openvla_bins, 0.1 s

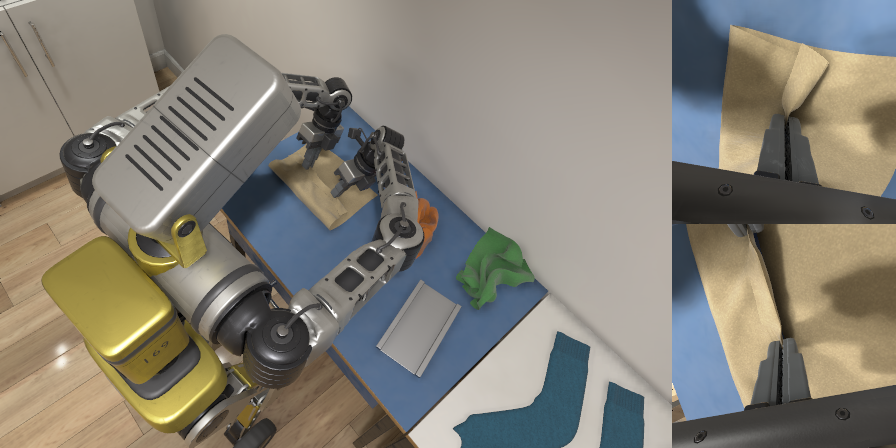R 3 -82 1177, -53 48 70, 67 -27 69, 2. L -73 -158 1213, -36 70 62, 67 -27 69, 2. Base. Camera 1789, 11 -52 -85

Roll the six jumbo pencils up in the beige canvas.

128 129 130 126 126 128 0 128 129 130 126 127 128 1 128 128 128
